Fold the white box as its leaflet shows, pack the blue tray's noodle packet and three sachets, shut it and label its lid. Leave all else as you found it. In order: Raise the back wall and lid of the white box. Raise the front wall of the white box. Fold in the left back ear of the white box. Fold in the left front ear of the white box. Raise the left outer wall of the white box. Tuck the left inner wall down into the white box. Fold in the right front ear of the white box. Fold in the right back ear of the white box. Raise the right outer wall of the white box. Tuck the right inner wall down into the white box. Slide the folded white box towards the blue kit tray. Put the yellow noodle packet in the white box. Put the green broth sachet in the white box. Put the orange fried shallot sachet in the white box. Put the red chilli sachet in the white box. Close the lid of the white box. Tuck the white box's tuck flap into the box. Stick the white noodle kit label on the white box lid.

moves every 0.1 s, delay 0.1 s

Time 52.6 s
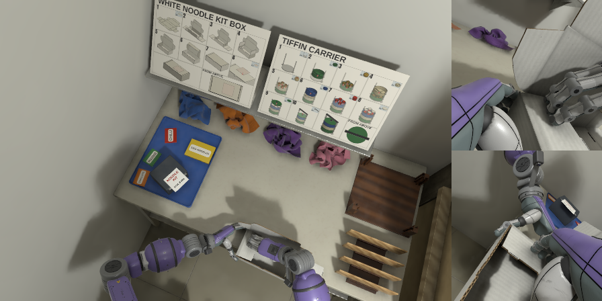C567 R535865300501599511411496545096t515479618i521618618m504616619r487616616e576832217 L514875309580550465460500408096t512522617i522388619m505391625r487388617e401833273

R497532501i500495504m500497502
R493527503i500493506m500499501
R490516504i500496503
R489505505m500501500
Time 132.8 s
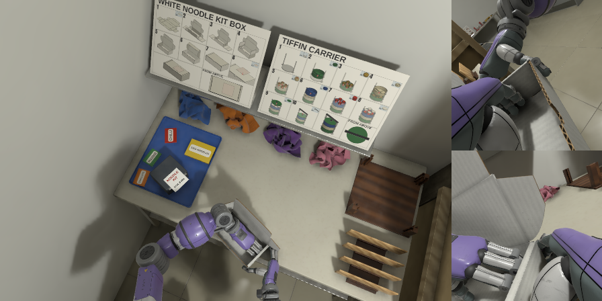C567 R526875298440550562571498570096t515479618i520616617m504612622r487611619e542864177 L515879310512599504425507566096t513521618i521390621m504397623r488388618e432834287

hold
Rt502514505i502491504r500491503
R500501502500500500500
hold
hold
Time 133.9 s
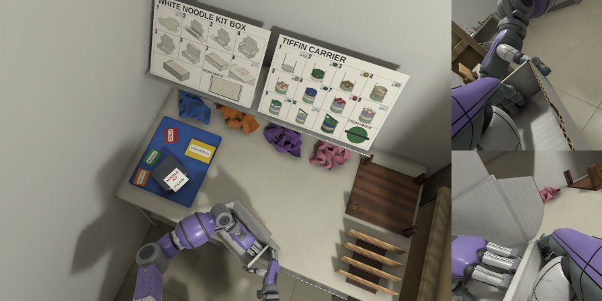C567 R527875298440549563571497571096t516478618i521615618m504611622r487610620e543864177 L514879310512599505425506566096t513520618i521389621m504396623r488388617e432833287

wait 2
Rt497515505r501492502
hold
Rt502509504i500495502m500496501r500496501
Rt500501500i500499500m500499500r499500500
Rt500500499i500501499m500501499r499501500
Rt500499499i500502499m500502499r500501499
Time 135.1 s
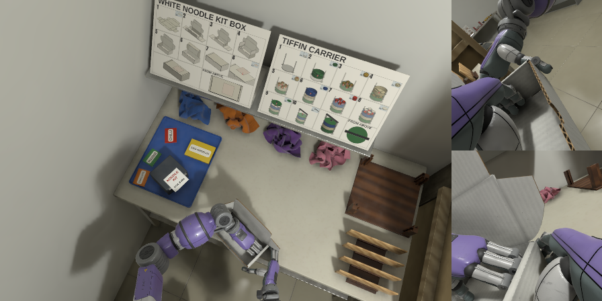C567 R527875298440549563571497571096t517474616i521619615m504615619r487613618e543864176 L514879310512599505425506566096t513520618i521389621m504396623r488387617e432833287

Rt498496496i500504497r501509494
Rt500500499i500499501
Rt500502501i500497503r500503498
Rt500501501
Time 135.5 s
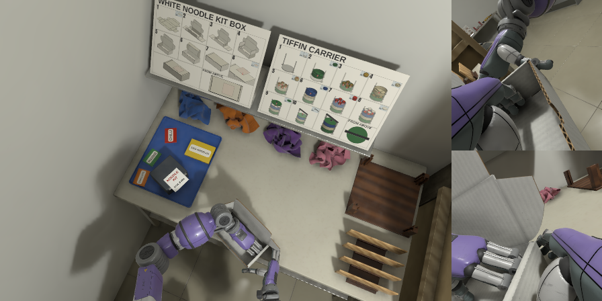C567 R527875298440549563571497571096t515469611i521624612m504622615r488623612e543864176 L514879310512599505425506566096t513520618i521389621m504396623r488388617e432833287

R506496495496502500500i500499501
R516487482492507497500t500501501
R521481478490512492500
R520480486488516487500e491502506
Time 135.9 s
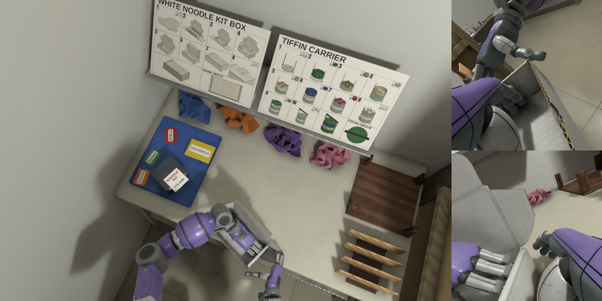C567 R530872294444554563574499567096t515470612i521622613m504622615r488623611e542864174 L514879310512599505425506566096t514520618i521389621m504396623r488388617e432833287

R518481497487519485500e504500524
R517480502486520483500e513497537
R512481507487519483500e515493547
R503484514489516486500e511490552
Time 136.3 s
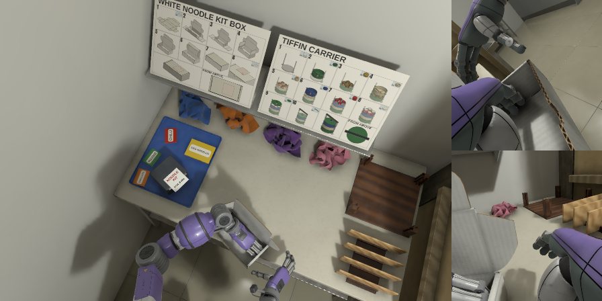C567 R540863291479576561590490543096t515471613i521622613m504622615r488624611e541864182 L514879310512599505425506566096t513520618i521389621m504396623r488387617e432834287

R497488516492512490500e506489546
R497494510495505495500
R499499504498501498500
hold
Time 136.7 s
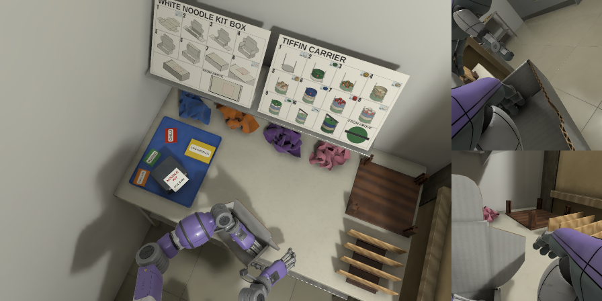C567 R540859295497583555593483531096t515471613i521622613m504622615r488624611e544860199 L514879310512599505425506566096t514520618i521389621m504396623r488387617e432833287

hold
R498506503
R496512505
R497514504
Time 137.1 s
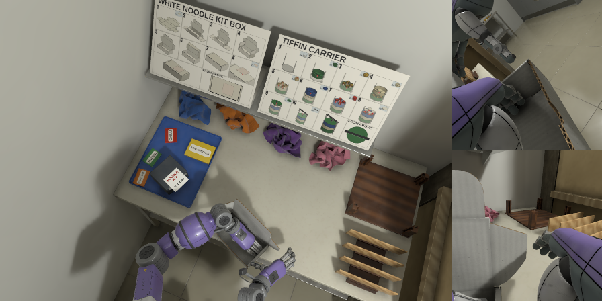C567 R540861295498583555593482531096t515471613i521622613m504622615r488624611e544861199 L514879310512599505425506566096t513520618i521389621m504396623r488387617e432833287

R500513502
R501511501
R499514501
R498514502t498502501
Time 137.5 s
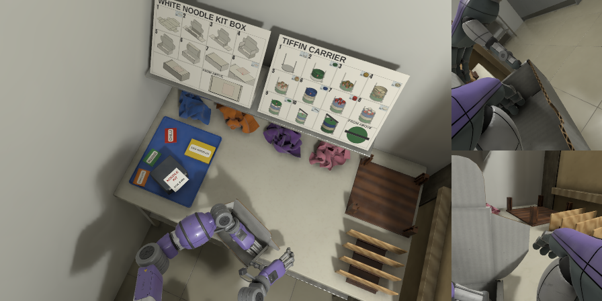C567 R540864296496583555593483532096t517469612i521622613m504622615r488624611e543861198 L514879310512599505425506566096t513520618i521389621m504396623r488387617e432833287

R496512504
R495511505t495503502
R495511505
Rt495504502
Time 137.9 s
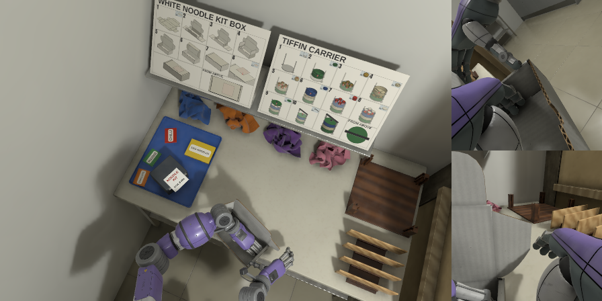C567 R539865296494583555593486533096t517469612i521622613m504622615r488624611e543861198 L514879310512599505425506566096t513520618i521389621m504396623r488388617e432833287

hold
Rt494505502
R497511503
R499509502t495501500i500504497m500504497r500503497
R506496495t495495496i500508494m500508493r500507493e506500496 L500512499497502499500
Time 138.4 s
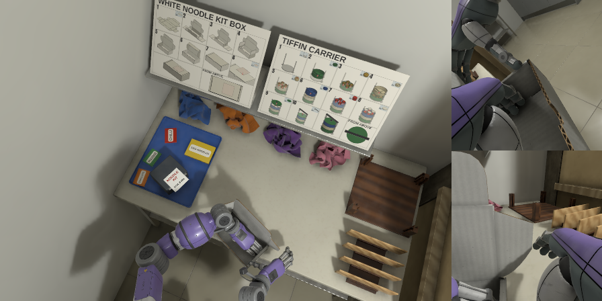C567 R538865296493584555593486533096t516470612i521622613m504622615r488624611e542861198 L514879310512599505425506566096t513520618i521389621m504396623r488388617e432833287

R513484487501500497500t495493495i500507494r500507494e514499492 L499513500499502501500
R515484485505491503500t498493494e525498476 L499514500500502502500
R513493486508481510500t502497497e535496460 L498514499501501503500
R511498488510477513500t503499499e540490453
